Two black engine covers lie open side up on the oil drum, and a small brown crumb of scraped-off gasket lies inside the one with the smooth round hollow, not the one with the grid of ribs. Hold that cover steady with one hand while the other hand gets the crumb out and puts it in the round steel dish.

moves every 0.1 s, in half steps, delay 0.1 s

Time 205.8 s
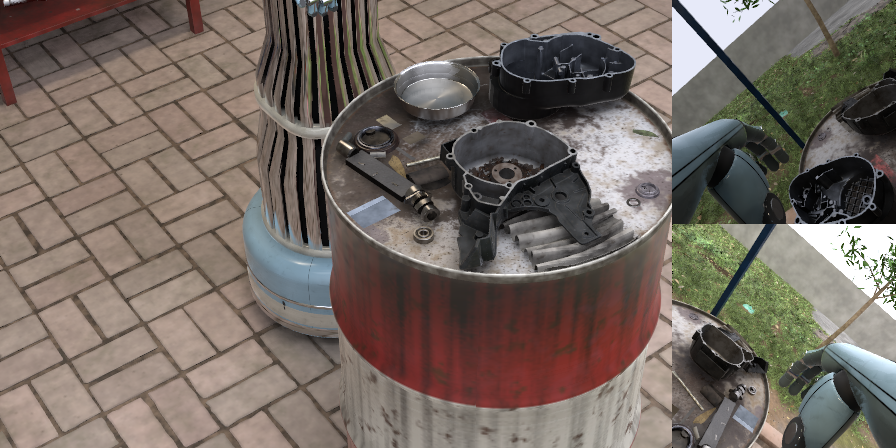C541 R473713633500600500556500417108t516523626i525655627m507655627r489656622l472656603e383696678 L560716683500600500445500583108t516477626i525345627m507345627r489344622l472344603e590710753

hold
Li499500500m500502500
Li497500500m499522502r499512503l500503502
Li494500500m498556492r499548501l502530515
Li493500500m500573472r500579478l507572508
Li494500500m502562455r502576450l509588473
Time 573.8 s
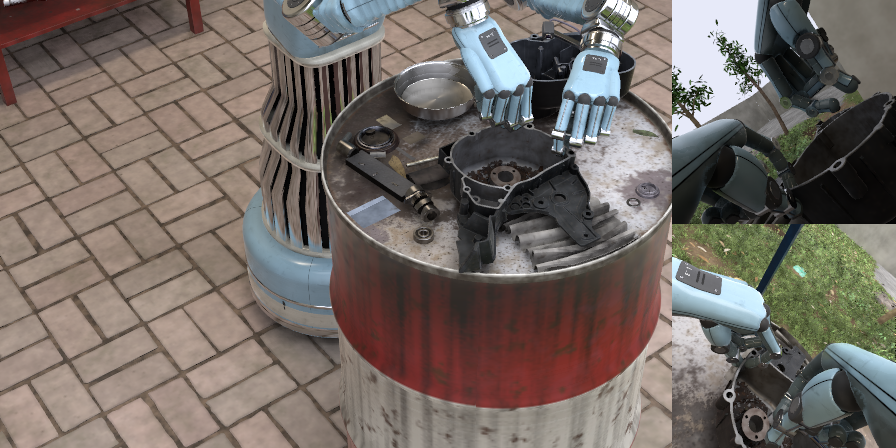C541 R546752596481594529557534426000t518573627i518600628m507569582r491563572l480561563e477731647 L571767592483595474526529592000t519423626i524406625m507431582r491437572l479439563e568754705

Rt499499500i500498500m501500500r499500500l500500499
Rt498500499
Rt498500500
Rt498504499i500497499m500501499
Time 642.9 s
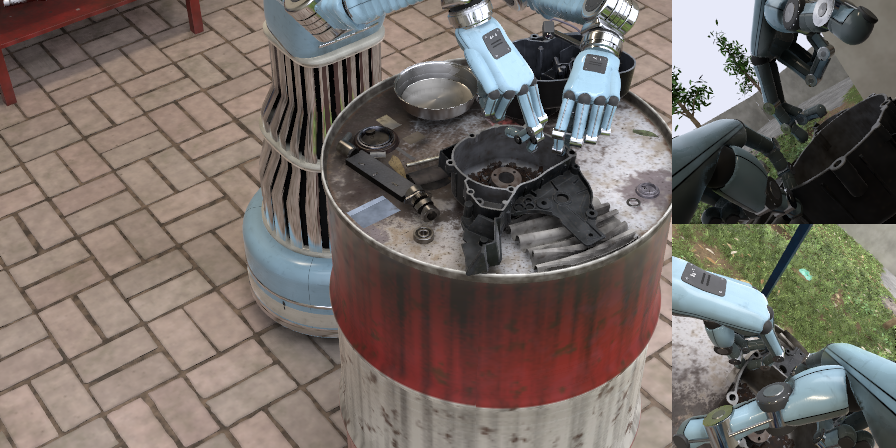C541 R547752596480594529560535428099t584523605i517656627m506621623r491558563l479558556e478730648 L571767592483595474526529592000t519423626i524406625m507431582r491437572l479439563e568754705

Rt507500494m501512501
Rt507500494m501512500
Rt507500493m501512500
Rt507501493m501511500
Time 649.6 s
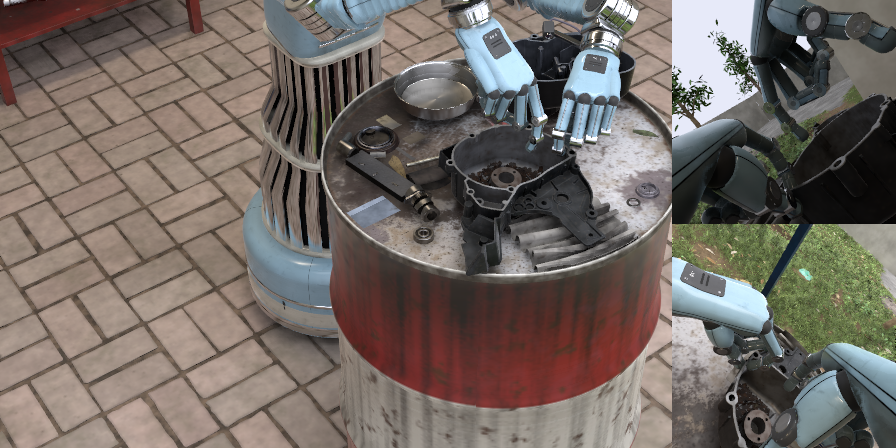C541 R547752596480594529560535428078t540522625i516655627m505577597r491558564l479558556e478730648 L571767592483595474526529592000t519423626i524406625m507431582r491437572l479439563e568754705

Rt509499498m500506507
Rt509499497m500507506
Rt509500497m500507506
Rt509500497m500508506
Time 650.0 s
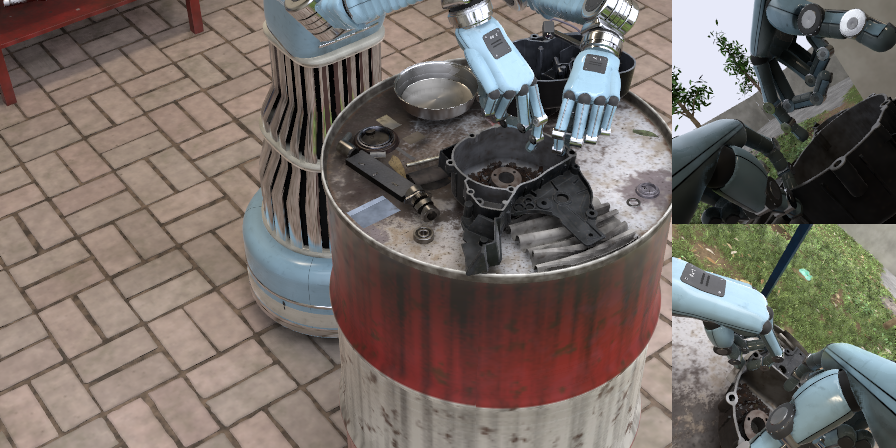C541 R547752596480594529560535428082t552522622i516655627m505586606r491558563l479558556e478730648 L571767592483595474526529592000t519423626i524406625m507431582r491437572l479439563e568754705

Rt508499497m499508506
Rt508499496m500508505
Rt508500496m501509505
Rt508499496m501509505
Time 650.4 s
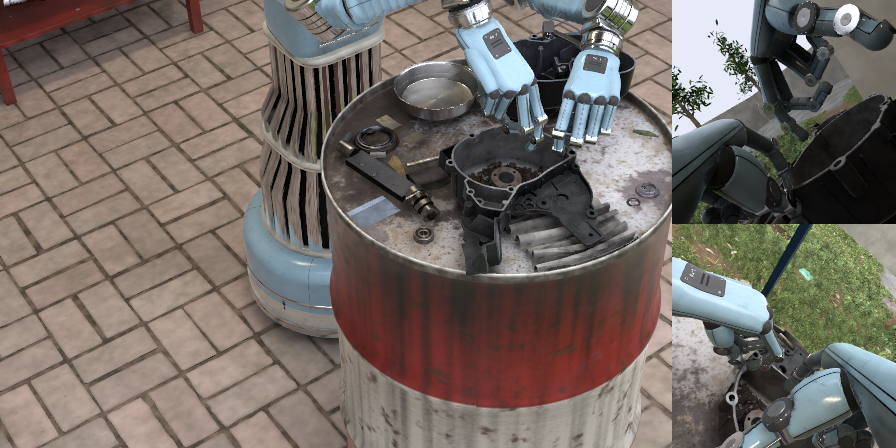C541 R547752596480594529560535428086t561523619i516655627m505594612r491558563l479558556e478730648 L571767592483595474526529592000t519423626i524406625m507431582r491437572l479439563e568754705

Rt508498496m501510504
Rt508498496m500510504
Rt508499496m500510504
Rt508500495m500510503
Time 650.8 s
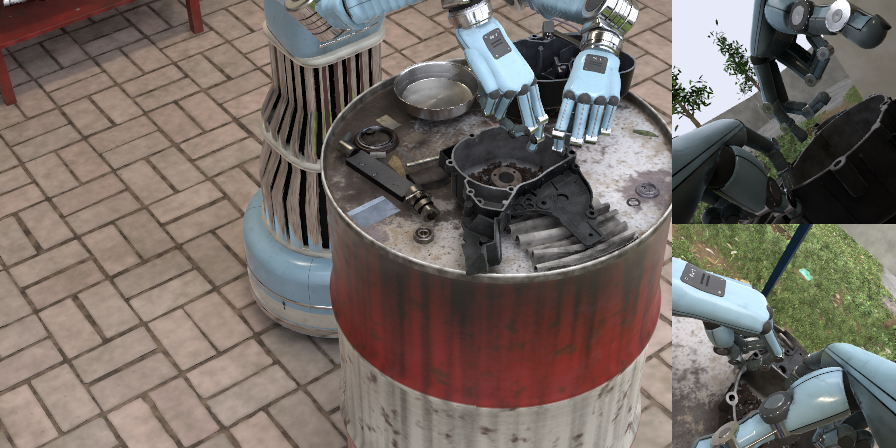C541 R547752596480594529560535428093t571521614i517656627m505606618r491558563l479558556e478730648 L571767592483595474526529592000t519423626i524406625m507431582r491437572l479439563e568754705

Rt508501495m501511503
Rt507499494m501511502
Rt507496493m501511502
Rt506494492m500511501
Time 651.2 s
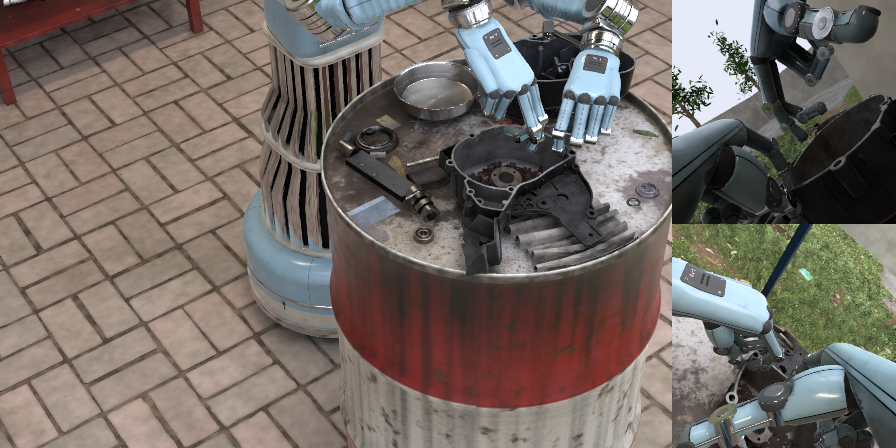C541 R547752596480594529560535428100t581521607i517656627m506618622r491558563l479558556e478730648 L571767592483595474526529592000t519423626i524406625m507431582r491437572l479439563e568754705

Rt506495492m500512501
Rt506497493m501512501
Rt506499493m501512500
Rt507501494m501512500
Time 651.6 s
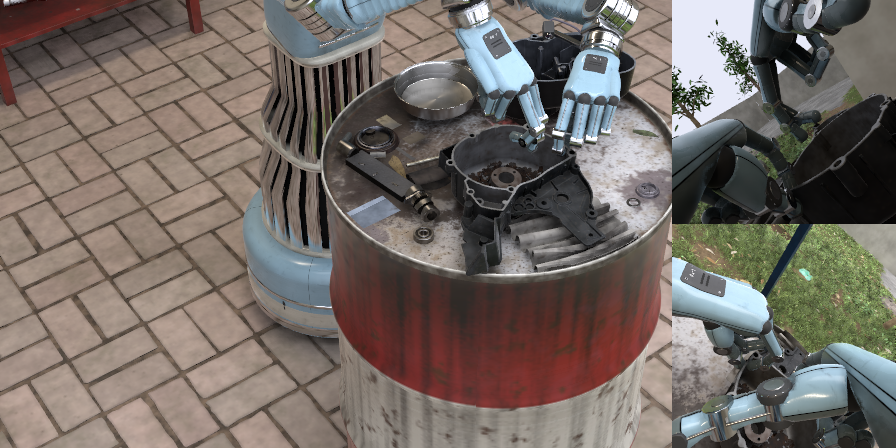C541 R547752596480594529560535428108t589515598i517656627m505632623r491558563l479558556e478730648 L571767592483595474526529592000t519423626i524406625m507431582r491437572l479439563e568754705

Rt507502494m501510500
Rt507501494m501508501
Rt506502494m501506501
Rt506503494m501505501
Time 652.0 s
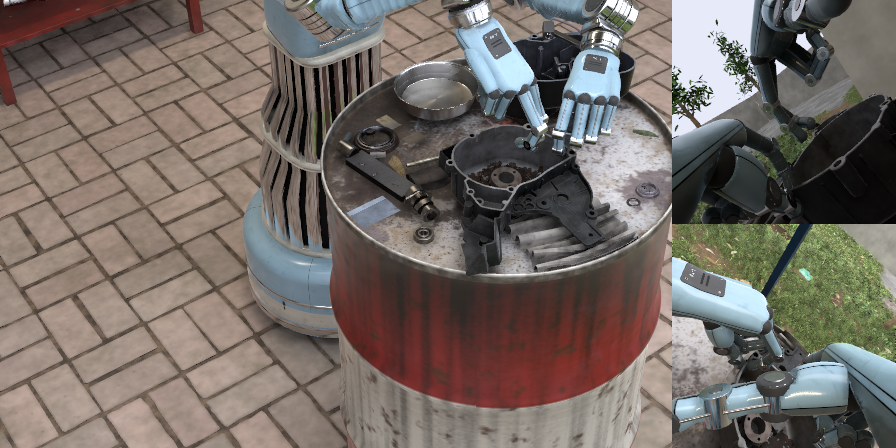C541 R547752596480594529560535428108t598518590i517656627m505643624r491558563l479558556e478730648 L571767592483595474526529592000t519423626i524406625m507431582r491437572l479439563e568754705

Rt506503493m501505501
Rt506503493m501505501
Rt506502493m501505501
Rt505502493m501505501
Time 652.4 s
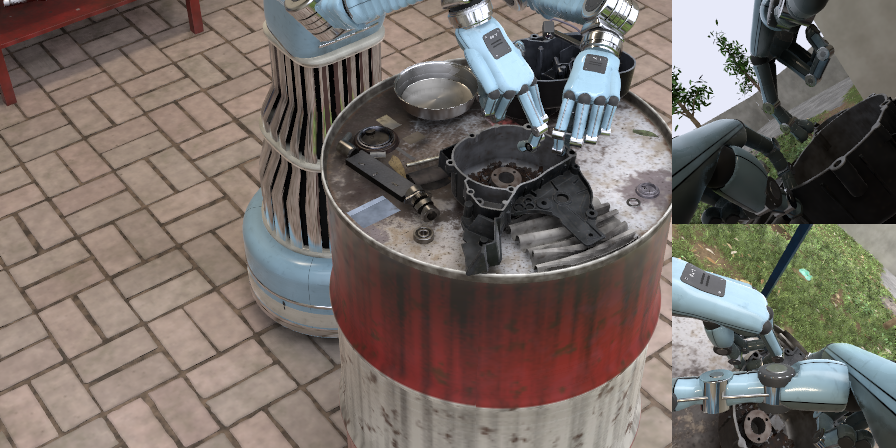C541 R547752596480594529560535428108t605521582i517656627m505649626r491558563l479558556e478730648 L571767592483595474526529592000t519423626i524406625m507431582r491437572l479439563e568754705

Rt505502492m501504501
Rt504501492m501505501
Rt505502492m502505501
Rt504502492
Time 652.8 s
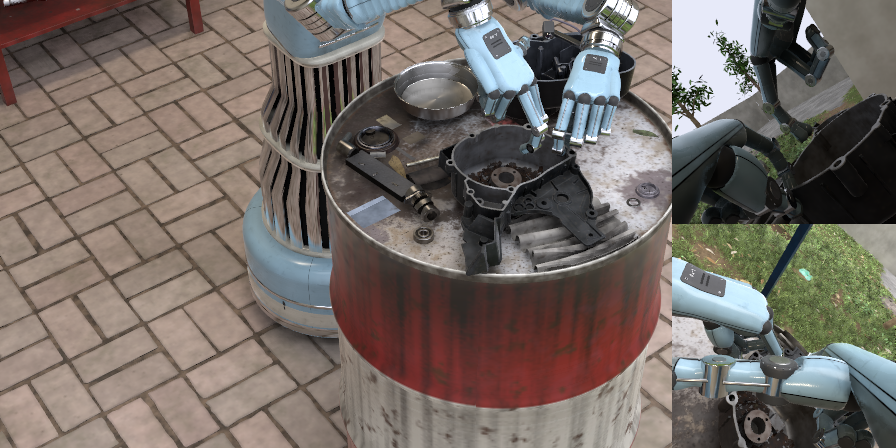C541 R547752596480594529560535428108t611524573i517656627m505654627r491558563l479558556e478730648 L571767592483595474526529592000t519423626i524406625m507431582r491437572l479439563e568754705

Rt504502492
Rt503501491
Rt504502492m501501500
Rt503502492
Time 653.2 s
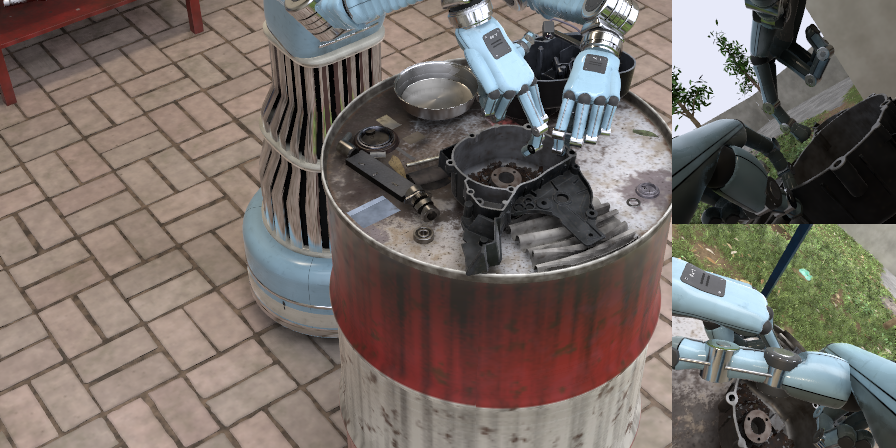C541 R547752596480594529560535428108t617527561i517656627m505657627r491558563l479558556e478730648 L571767592483595474526529592000t519423626i524406625m507431582r491437572l479439563e568754705

Rt503502491
Rt502500491
Rt502502491
Rt502503491
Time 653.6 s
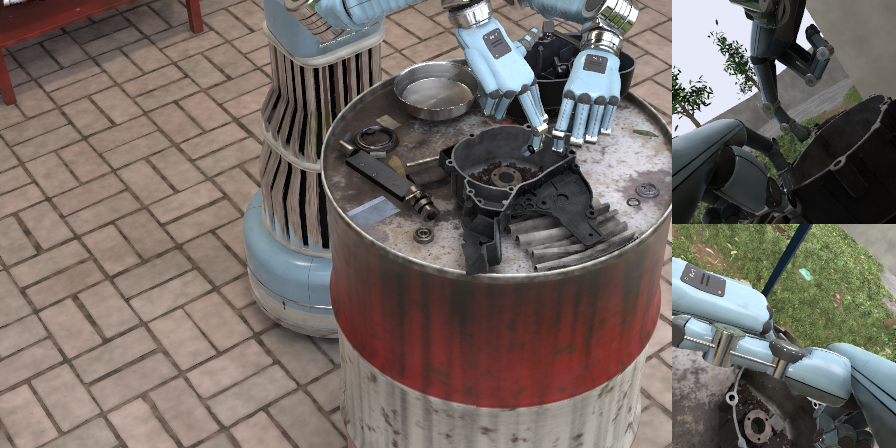C541 R547752596480594529560535428108t620529552i517656627m505657627r491558563l479558556e478730648 L571767592483595474526529592000t519423626i524406625m507431582r491437572l479439563e568754705

Rt502502491
Rt502501491
hold
Rt501501497
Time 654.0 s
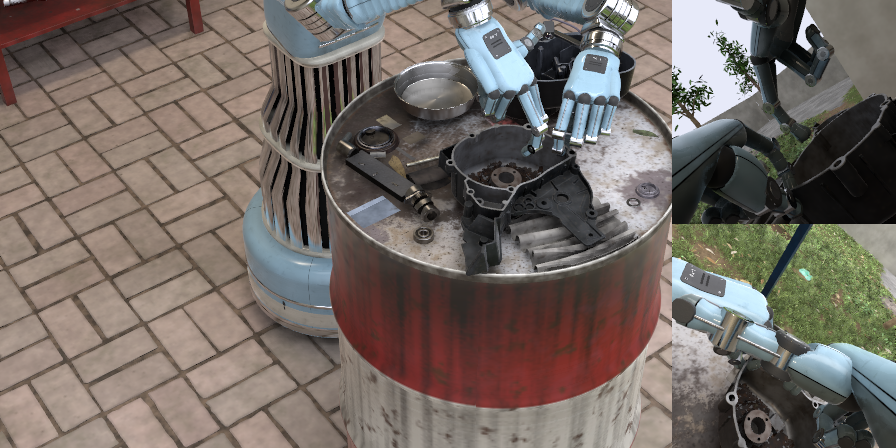C541 R547752596480594529560535428108t623532541i517656627m505657627r491558563l479558556e478730648 L571767592483595474526529592000t519423626i524406625m507431582r491437572l479439563e568754705

Rt500501499
hold
Rt500500499
Rt500498499
Rt500498499
Rt500499500
Rt500499500
hold
Rt500499500
